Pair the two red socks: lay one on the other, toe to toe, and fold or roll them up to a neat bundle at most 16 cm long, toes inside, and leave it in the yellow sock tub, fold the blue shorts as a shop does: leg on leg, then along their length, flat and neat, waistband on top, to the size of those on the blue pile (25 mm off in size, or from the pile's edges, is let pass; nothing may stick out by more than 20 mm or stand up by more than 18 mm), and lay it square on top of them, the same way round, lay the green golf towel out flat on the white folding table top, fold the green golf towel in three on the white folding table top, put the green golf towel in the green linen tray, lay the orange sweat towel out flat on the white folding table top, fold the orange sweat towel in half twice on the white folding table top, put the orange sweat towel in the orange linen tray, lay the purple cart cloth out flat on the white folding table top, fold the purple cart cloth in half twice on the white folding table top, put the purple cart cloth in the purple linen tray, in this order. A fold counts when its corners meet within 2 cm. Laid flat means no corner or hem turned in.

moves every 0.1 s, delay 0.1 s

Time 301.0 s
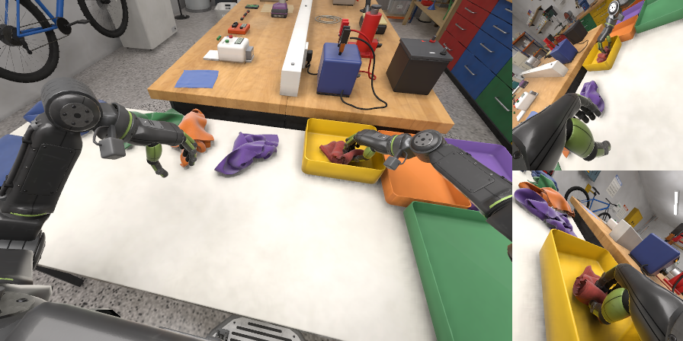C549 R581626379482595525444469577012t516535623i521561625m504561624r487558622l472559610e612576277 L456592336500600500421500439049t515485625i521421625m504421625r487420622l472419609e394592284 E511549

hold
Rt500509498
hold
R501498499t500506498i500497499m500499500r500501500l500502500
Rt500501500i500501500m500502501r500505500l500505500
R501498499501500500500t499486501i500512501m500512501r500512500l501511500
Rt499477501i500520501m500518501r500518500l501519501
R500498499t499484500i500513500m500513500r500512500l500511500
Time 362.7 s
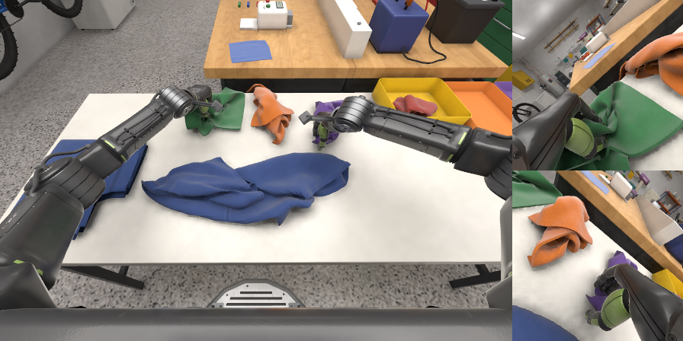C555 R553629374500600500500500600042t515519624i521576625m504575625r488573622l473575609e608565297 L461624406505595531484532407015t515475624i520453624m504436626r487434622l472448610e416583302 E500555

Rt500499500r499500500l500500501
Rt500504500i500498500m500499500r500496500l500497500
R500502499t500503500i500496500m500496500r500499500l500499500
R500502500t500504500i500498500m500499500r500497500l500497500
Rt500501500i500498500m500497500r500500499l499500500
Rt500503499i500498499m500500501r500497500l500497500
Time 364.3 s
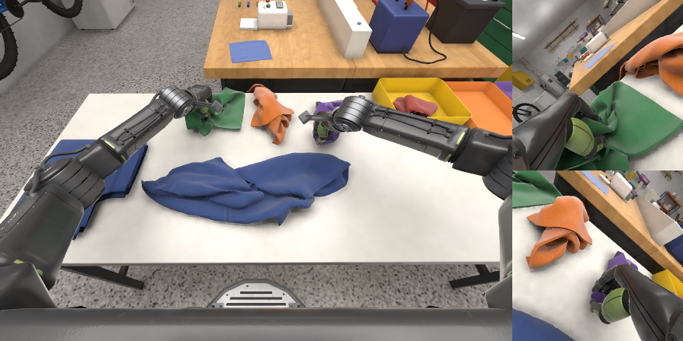C555 R553629375500600501500499600013t516537622i521562624m504567624r488564622l472566609e607565297 L461624406505595531484532407014t516474624i520453624m504436626r487434622l472448610e416583302 E500555

R499503499m500498500
Ri500498500
R500502499
R500502500
Rt500501500i500499500m500499501r500499500l500499500
Rt500502500
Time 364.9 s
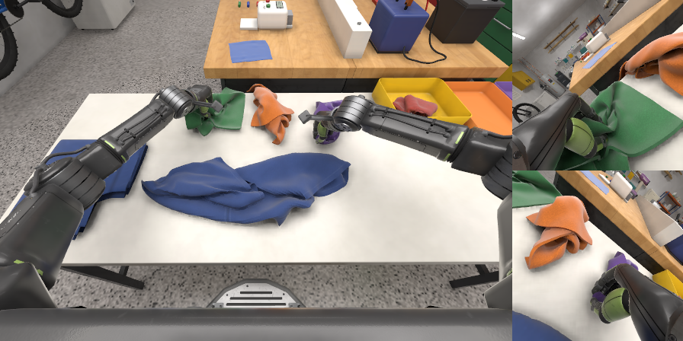C555 R553629375500600500500500600008t516539621i521560624m504564623r488561622l472563609e607565297 L461624406505595531484532407014t516474624i520453624m504436626r487434622l472448610e416583302 E500555

R500503499r500499500
Ri500499500m500499501l500499500
Rt500502500i500498500r500499500l500498500
Rr500499500
Rt500503500m500499501
Rt500503499i500498499m500498501r500498500l500499500
R500497498500500500500l500499500 L498505498
R500489499501500500500t500503499r500498500 L497501498499500499500
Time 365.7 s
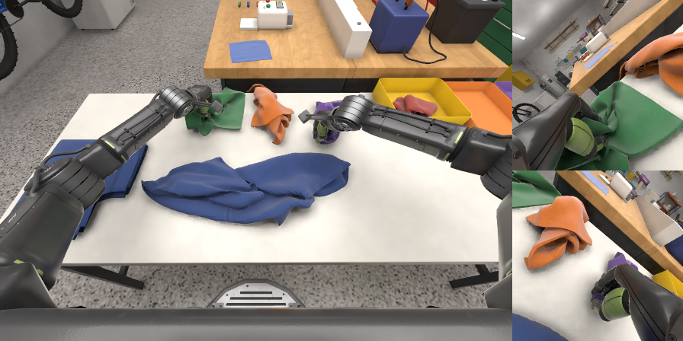C555 R553629375500600501500499600004t516541622i521558624m504562624r488559622l472560609e607565297 L461624406505595531484532407014t516474623i520453624m504436626r487434622l472448610e416583302 E500555

R501478500503500500500i500498500l500499500 L496499497500500499500
R501468500504500500500t500502500m500499500l500499500 L494496497
R502461499506500500500 L492496496
R503456500507500500500t501503499i500497499m500498499r500499500l500499500 L491497497501499500500l501501499
R505454501507500500500t501504499m500498500r500498500l500498500e509482495 L489499497501498499500
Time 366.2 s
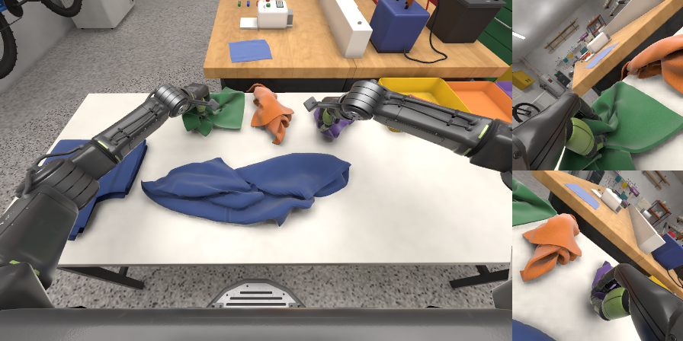C555 R554614375500600508500492600001t516542622i521557624m504560624r488557622l472559609e611561295 L459623404506595531484532407011t516472623i520453624m504439625r487435622l472449610e414583300 E500555

R505453501507500500500e507481496 L487499498501498499500r500501500
R505452501508500500500e507483495 L484499498501498500500t500491498m500503499l500501500
R506451501508500500500 L483498499502498500500r500501500
R507452500508500500500i499496499 L482499498502497500500m500503499
R507451500509500500500 L481498498501497500500r500501500
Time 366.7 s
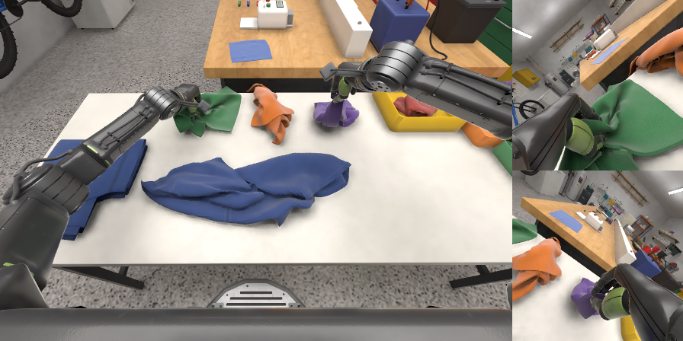C555 R558588377500597523500477597000t516543622i521557624m504559625r488555622l472557609e615552291 L451622404505594534488535407010t516471623i520453624m504440625r487436622l472450609e410583297 E500555

R508453501509500500500t500504499r500499500l500499500 L478500499501497500500m500503499l501501500
R509454502508500500500i500496499m500498499e505486494 L478500499502497500500r500501500
R510455502507500500500e504486495 L477500498502497500500r500501500
R509457501507500500500i500495499e503487495 L477499498502497499500
R510461500507500500500r500499500e503490495 L476500499501496500500r500502500e491499495
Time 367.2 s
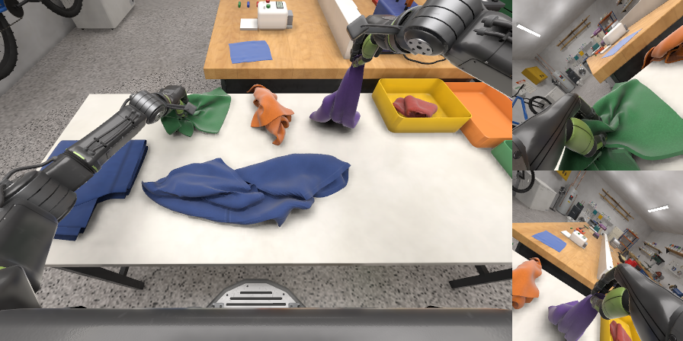C555 R562564379500593538500462593000t515543622i521557625m504559624r488554622l472556609e619545288 L439623404503593537493537407009t515471623i520452624m504441625r487437622l472451609e405584294 E500555

R510464500507500500500t501505499l500499500e503492495 L477500499501496500500
R511468501506500500500t501506498 L476497499502497500500t501491498
R512475500505500500500i500495498m501498500 L477501498501497500500m500503499r500502499
R513478499505500500500r500499500 L477499499501497500500
R513483499 L478500499501497500500
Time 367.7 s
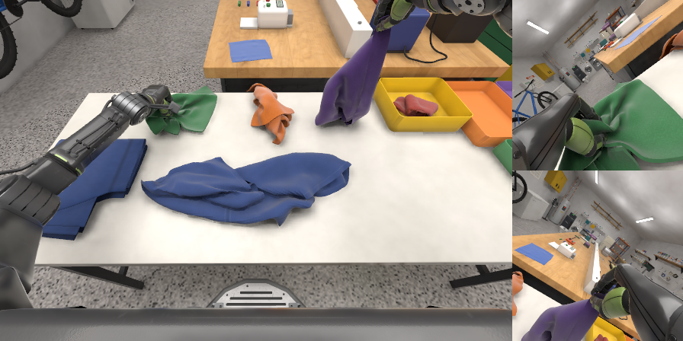C555 R569546380500588548500452588000t516543623i521557625m504559625r488554622l472555609e621540284 L427622404501592539499539408009t515470623i520452624m504441625r487438621l472451609e400582291 E500555

R515487499502500500500 L479500499501498500500
R518489498503501500500 L479500500501498500500
R521490497 L478499499502497500500
R523491497502501499500 L478499499
R526490497502501500500 L478500499501498500500
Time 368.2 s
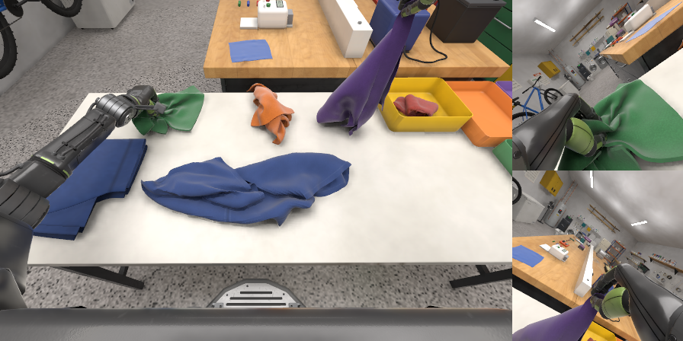C555 R579540379500586551501449586000t516543623i521557625m505558625r488553622l472555609e624540279 L415622404499591541503541409008t515470623i520452624m504442624r487439621l472451609e397582288 E500555

R529490496502501500500 L478500499501497500500
R532491495501502500500e508499485 L478500499501497500500
R533492495501502500500e508498484 L477499499501498500500
R536492495502502500500 L476499499501498501500
R538492494502502500500 L477500498502498501500
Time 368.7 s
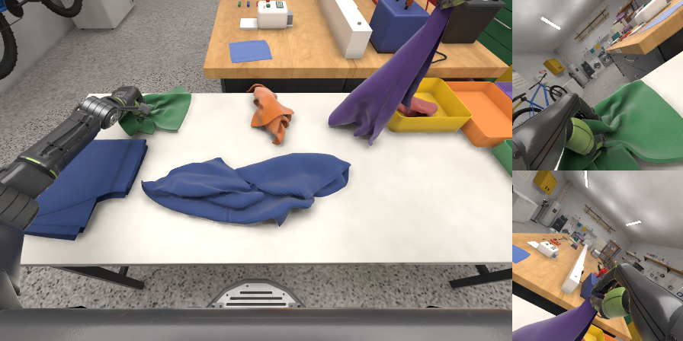C555 R596536378502584554503446584000t516543623i521557625m505558625r488553622l472555609e629540272 L403622404497591542507542410008t515470623i520452624m504442624r487439621l472451609e394580287 E500555

R541493493501503500500 L477500498502498500500
R543494493501503500500 L476500499501497500500
R544494493501503500500 L476500500501497500500
R546494493501503499500 L476501499501498500500
R548495492501503499500 L475501499501498500500
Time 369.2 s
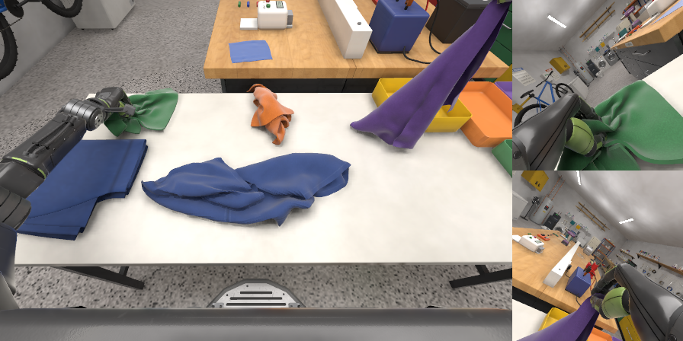C555 R620533375505583555508444583000t516543623i521557625m505558625r488553622l472555609e632542263 L390623404495590544511544411008t515470623i520452624m504442624r487439621l472451609e392578286 E500555

R549495492501503500500 L475501499501498500500
R551496492501503500500 L475501498501498500500
R552497491501504499500 L475501499501498500500
R547497491501504499500 L476501499501498500500e501491506
R540497492500503500500 L480501499501498500500e502493506
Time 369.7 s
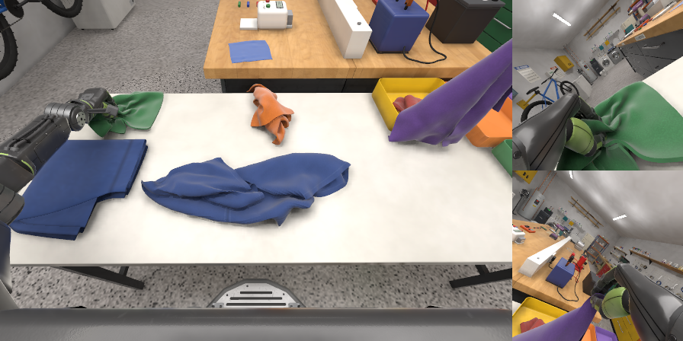C555 R648531371509582556512443581000t516543623i521557625m505558625r488553622l472555609e633543259 L377623404494589545514545412008t515470623i520452624m504442624r487439621l472451609e391575287 E500555

R531497494500502500500 L483501499500498501500e502497505
R520498496e499496502 L489502499e503500504
R510499497 L494502499e502501502
Le502500501
R499499499500501500500 L499501499
